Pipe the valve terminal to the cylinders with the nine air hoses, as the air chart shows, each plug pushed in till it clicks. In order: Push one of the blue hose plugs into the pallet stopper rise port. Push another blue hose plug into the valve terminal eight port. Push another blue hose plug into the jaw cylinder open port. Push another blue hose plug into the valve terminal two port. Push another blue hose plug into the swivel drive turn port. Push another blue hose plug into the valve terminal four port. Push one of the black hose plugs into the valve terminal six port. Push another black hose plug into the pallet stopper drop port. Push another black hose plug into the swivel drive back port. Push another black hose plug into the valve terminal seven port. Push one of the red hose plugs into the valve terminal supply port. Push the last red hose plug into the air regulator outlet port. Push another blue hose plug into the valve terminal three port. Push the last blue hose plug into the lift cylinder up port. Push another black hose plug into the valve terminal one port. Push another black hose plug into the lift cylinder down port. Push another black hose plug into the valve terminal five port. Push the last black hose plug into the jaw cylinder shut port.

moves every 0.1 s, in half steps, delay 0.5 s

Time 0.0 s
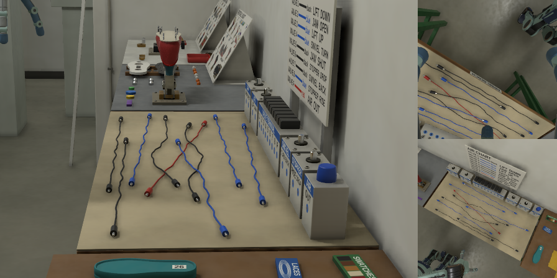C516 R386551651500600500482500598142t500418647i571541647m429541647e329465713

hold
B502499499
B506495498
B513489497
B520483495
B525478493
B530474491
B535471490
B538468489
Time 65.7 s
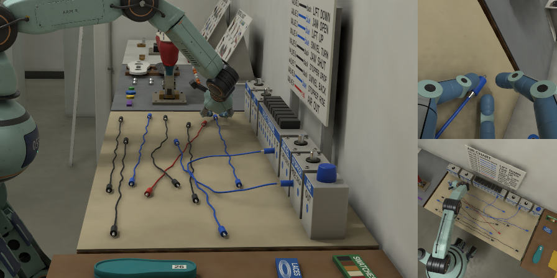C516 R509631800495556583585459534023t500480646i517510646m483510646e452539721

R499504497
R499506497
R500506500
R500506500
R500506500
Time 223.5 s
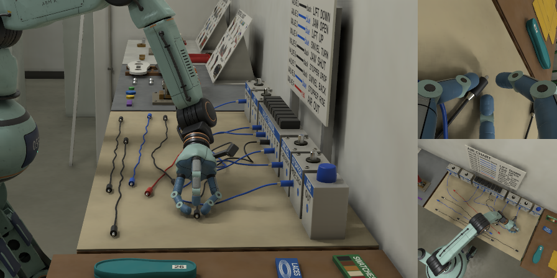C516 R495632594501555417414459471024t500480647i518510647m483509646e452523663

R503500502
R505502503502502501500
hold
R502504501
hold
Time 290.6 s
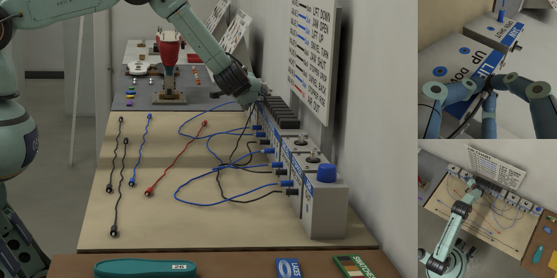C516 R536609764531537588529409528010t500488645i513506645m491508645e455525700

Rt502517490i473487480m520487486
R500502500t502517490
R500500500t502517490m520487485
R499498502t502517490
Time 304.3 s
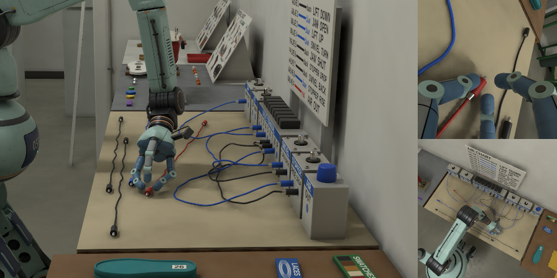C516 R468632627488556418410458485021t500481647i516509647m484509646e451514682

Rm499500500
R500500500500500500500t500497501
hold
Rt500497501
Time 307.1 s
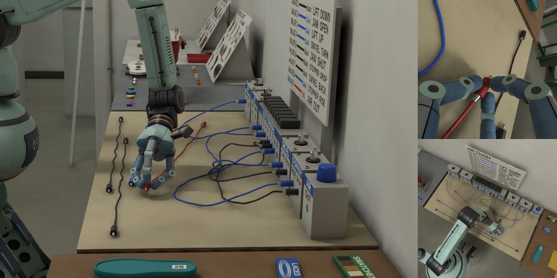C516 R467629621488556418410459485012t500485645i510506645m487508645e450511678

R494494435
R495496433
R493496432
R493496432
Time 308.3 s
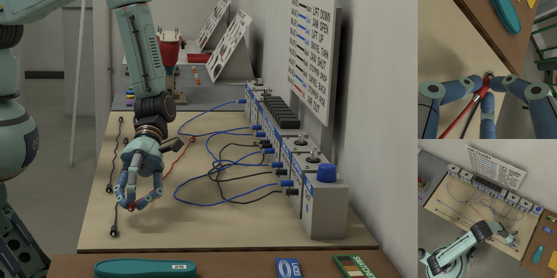C516 R463625578487556418410458485012t500484645i510506645m487508645e442511651

R499500468
R499500483
R500500493
hold
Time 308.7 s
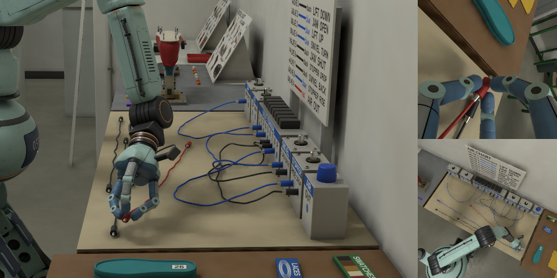C516 R462625566487556418410458485012t500484645i510506645m487508645e440513645

hold
hold
R500492500
R502484501
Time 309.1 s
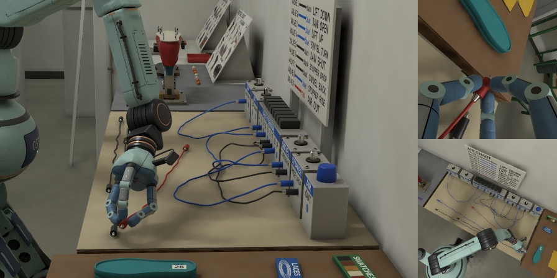C516 R461625560488556418410459485012t500484645i510506645m487508645e438514641

R505470503501500498500
R513462506500498496500
R534466514499498490500
R554474522499496483500
R566478527498494480500
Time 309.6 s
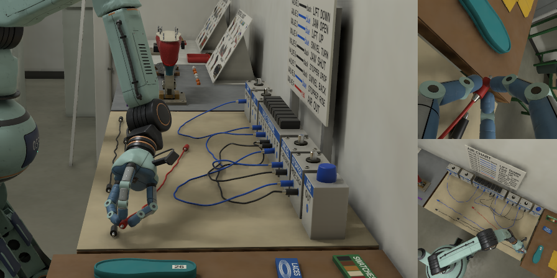C516 R461624559488556418410459485012t500484645i510506645m487508645e438513641

R567480528498496480500
R569480529498496480500
R568478531499496483500
R564474533500496486500
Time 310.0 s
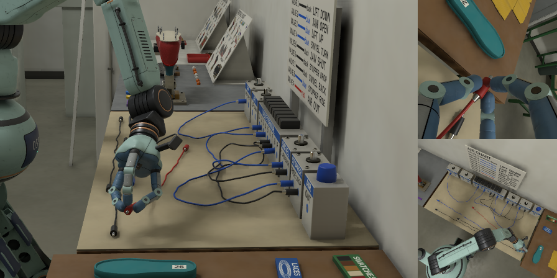C516 R467617562492556418408464484012t500484645i510506645m487508645e437508645

R563472535500494486500
R560470536498496485500
R559472537498496485500
R559472537499496487500
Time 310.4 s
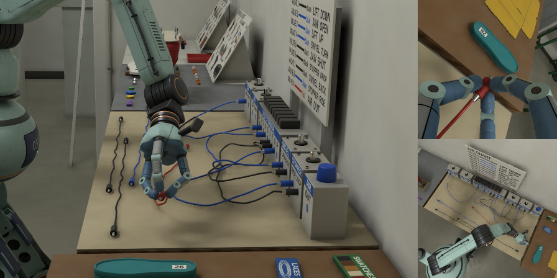C516 R480613567502556417405476482012t500484645i510506645m487508645e439507649

R558472539499496487500
R556478542500496486500
R558484543501496484500
R559492544499496483500
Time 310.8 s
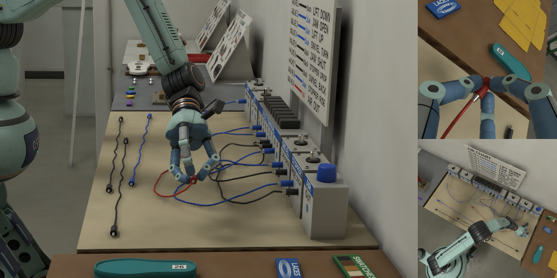C516 R496606576512554417403488479012t500484645i510506645m487508645e441505656

R561498546499494483500
R559502544499494483500
R558502543497496482500
R558500546498496480500
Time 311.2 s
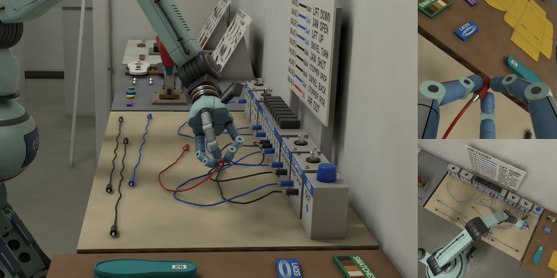C516 R509600585520552417403498476012t500484645i510506645m487508645e443505662

R559500549498494480500m501497499
R557508548498494480500
R558518543498494480500
R548526528499496483500
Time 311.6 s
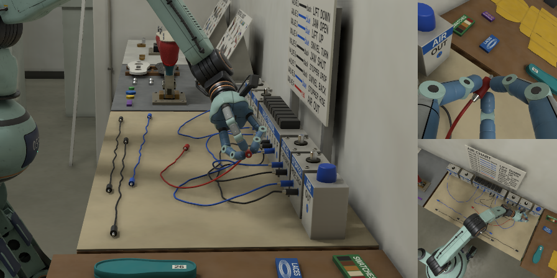C516 R523600594529548417404511473012t500484645i510506645m487508645e447509667

R539530513499496487500
R528524504
R516516501499498497500
R507508500
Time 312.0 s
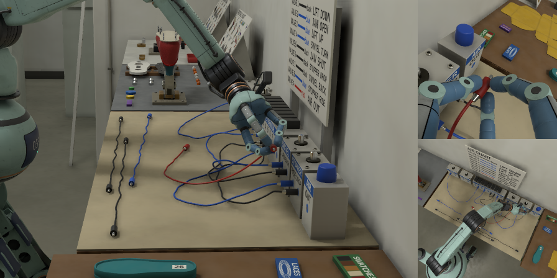C516 R536601605538542418408525470012t500484645i510506645m487507645e451516672

hold
hold
hold
R502504501
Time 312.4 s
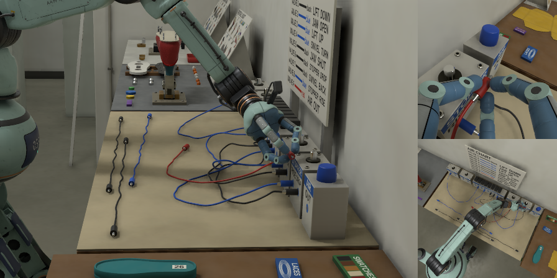C516 R544606607543538418411531467012t500484645i510506645m487507645e454524672

R503508502
R505508503
R503506502
R503506502
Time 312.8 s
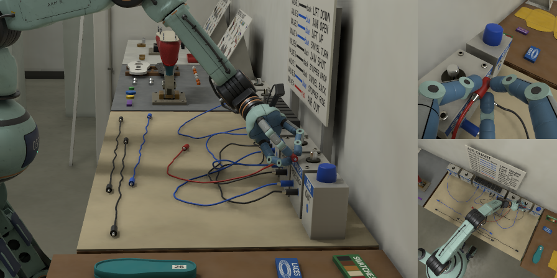C516 R544607607543538418411531467012t500484645i510506645m487507645e454525672

R506506502
R506506502t500501500i501500500
R506504502
hold
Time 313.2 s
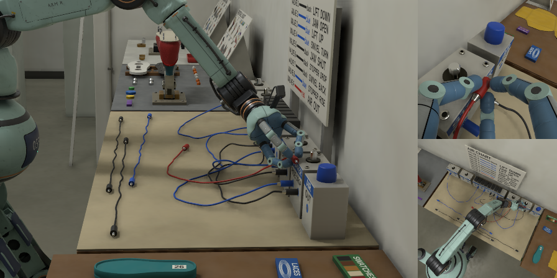C516 R545608608543538418411531467012t500484645i510506645m487507645e455526672

Rm501499500
Ri498499500
hold
Rm501499499
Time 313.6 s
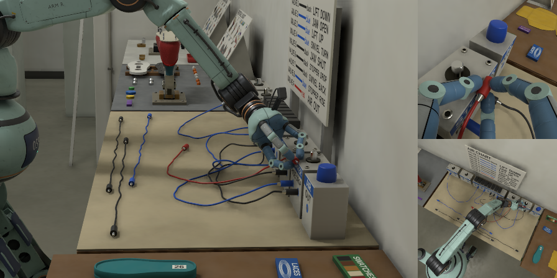C516 R546609608543538418411531467012t500484645i511507645m487507645e455528672

R501502498i499499499
hold
hold
hold
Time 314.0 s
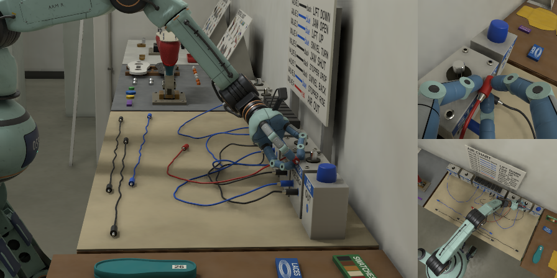C516 R546609608543538418411531467013t500485646i512507645m487507646e455528672

Rt500504498i493496497m506497497
Rt500510496i486492493m513493493
Rt500515493i481489488m518490489
Ri480489487m517490489
hold
R502504501
Rt501512493
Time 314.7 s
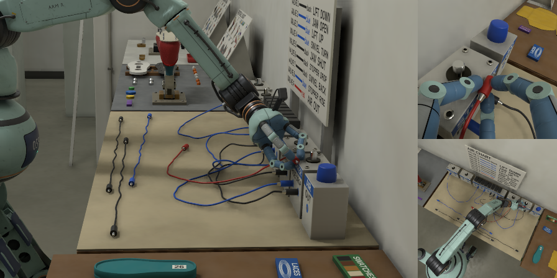C516 R546609608543538418411531467012t500485645i512507645m488507645e455528672

Rt501512493
hold
hold
R500502500t501516491i476488483m519486486
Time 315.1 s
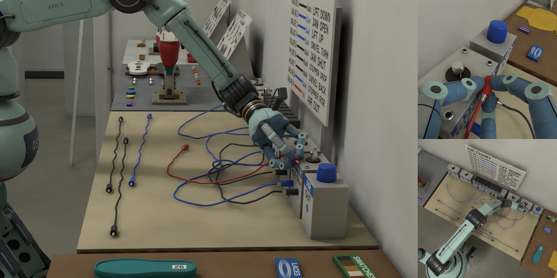C516 R546609608543537418411531467009t500487645i511506645m490508644e455528672

R500500500t501517491i475487482m520486485
R498498499t501517490i475487481
R497498501t501517490
R496496500t501515492i479489485m518488488
R494492498t501511494i484492489m514491491
R491490499499498502500t501511494
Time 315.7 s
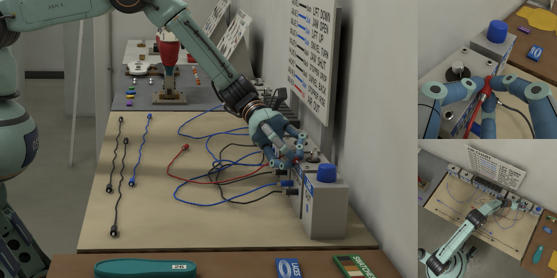C516 R546609608543537418411531467009t500487645i511506645m490507644e455528672

R486492500496494502500t501511494
R475490503492488502500t501512494
R464486508488482504500
R463488517486476508500
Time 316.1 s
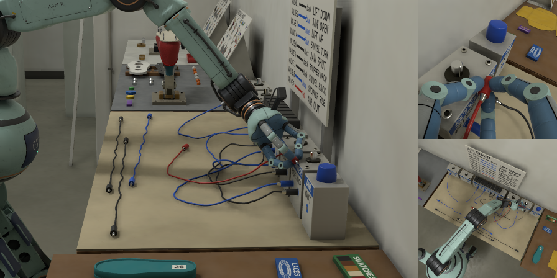C516 R545609608544538418411531467008t500487645i510505644m490507644e455526672

R467492526483472508500
R470500536482470510500t501512493m514491491
R473504542482470510500t501514492i482490487m516489489
R476506546483470508500t501516491i479489485m519488487
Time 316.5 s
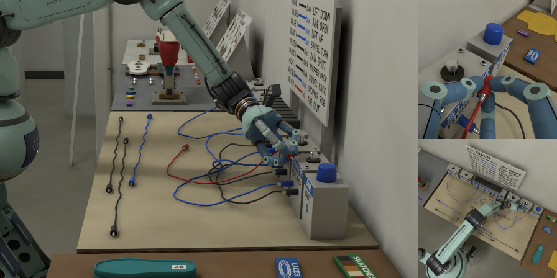C516 R542607608547536419412529462009t500486645i510505644m489507644e453522672

R475506551481468507500t501518490i477488483m521486485
R479508553481470507500t501518490
R481508557483470508500t501518490i478488483
R483508553483470508500t501518489
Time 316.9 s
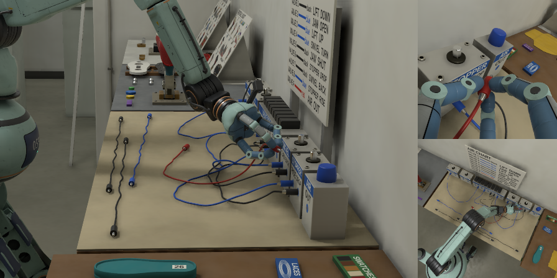C516 R534605615563529428422516439008t500486645i509505644m489507644e450513672

R484508551480468509500t501518489
R485510550480470509500t501518489
R488512549483470508500t501518490
R492514550483468508500t501518490
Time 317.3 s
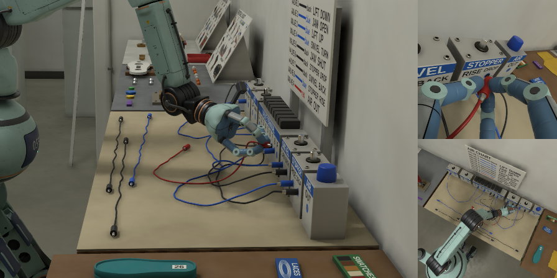C516 R530606627577524440438502421008t500487645i509505644m489506644e449511673

R495514549483468508500t501518490
R496516547483470508500t501518490
R497516546481470507500t501518490
R502520546480468509500t501518490
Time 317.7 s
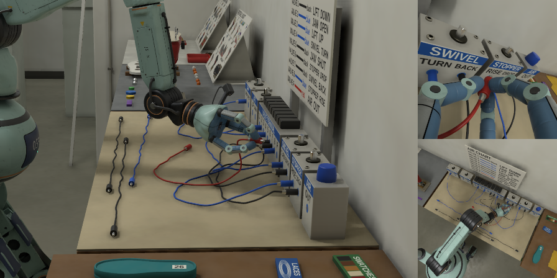C516 R526608640587522456458486410008t500487645i509505644m490507644e449510674

R506524546482468510500t502518490
R515532547483470508500t502518490
R523540543486474508500t502518490
R530542531489476507500t502518490
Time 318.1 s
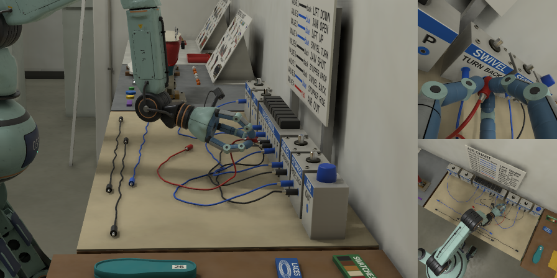C516 R526611651594523474481472406008t500487645i509505644m490507644e450512673

R533536519490480505500t502518490
R528524508492486505500t500519489i479488484m523486483
R519510503496492502500
Rt500516491i481489487m520488486
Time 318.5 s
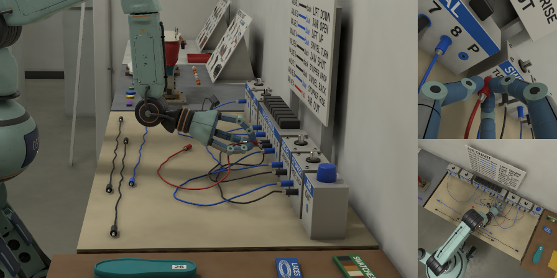C516 R527616661596527490502459409008t500487645i509505644m490507644e451514673

R503500499t500512494i486492491m515490491
hold
R502500501
Rm516490490
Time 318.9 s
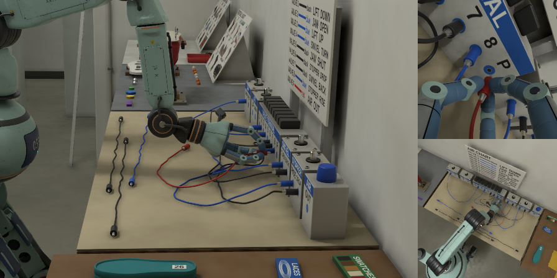C516 R535624666595531502517452414008t500487645i509505644m490507644e453521671

hold
hold
R502502501499500502500
R503502499498500506500
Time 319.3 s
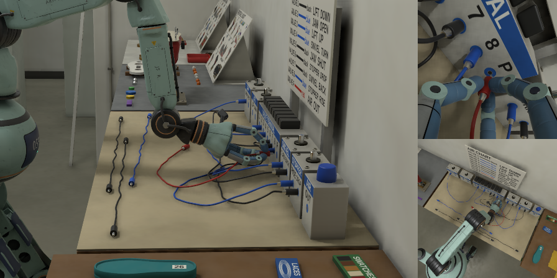C516 R535624666595531503518452414008t500486645i509505644m490507645e453521671

R504500500500500507500
R506500502500502507500
R507502500
R507502500
R506500499
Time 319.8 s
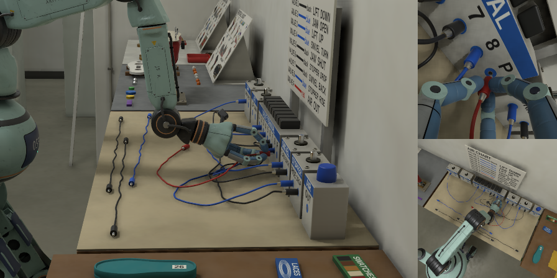C516 R535625666595532503519452414008t500486645i509505644m490507645e453521671

R506500499
R507500500
R507502500
R507500500t500514493i484491490m517489489
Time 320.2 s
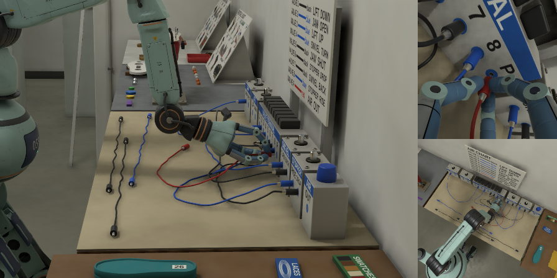C516 R536625666593536502520453414008t500486645i509505644m490507645e453520672

R509500501500500500500t500516491i481490487m519488486
Rt500518489i479488485m522486484
Rt500519489i478488484m523486483
hold
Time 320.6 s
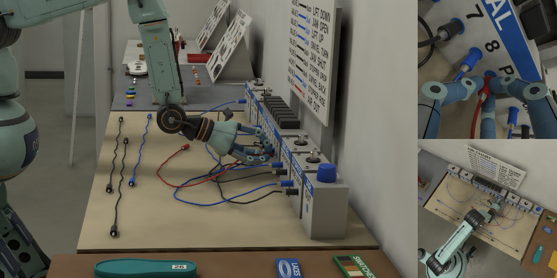C516 R537625666593536502520453414008t500486645i509505644m490507645e453520672

hold
R507500500
R511500502
R512500500
